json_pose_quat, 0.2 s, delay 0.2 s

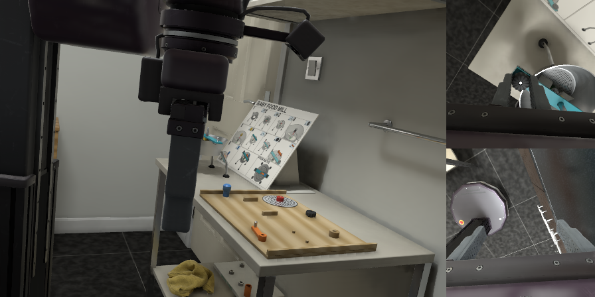R 212 -402 250, 0 0 -100, 0 -100 0, 110. L 209 765 147, 0 -1 -100, 81 -58 1, 26. Base. Camera 222 -759 360, 6 98 -18, 99 -3 13
{"right": {"position": [0.212, -0.402, 0.250], "rotation": [0.000, 1.000, 0.000, -0.001], "gripper": 0.110}, "left": {"position": [0.209, 0.765, 0.147], "rotation": [0.004, 0.889, 0.457, 0.001], "gripper": 0.026}, "base": [0.000, 0.000, 0.000]}

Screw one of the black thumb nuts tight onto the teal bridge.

{"right": {"rotation": [-0.001, 1.000, 0.000, -0.001]}, "left": {"position": [0.209, 0.763, 0.147], "rotation": [0.005, 0.998, 0.057, 0.001], "gripper": 0.021}}
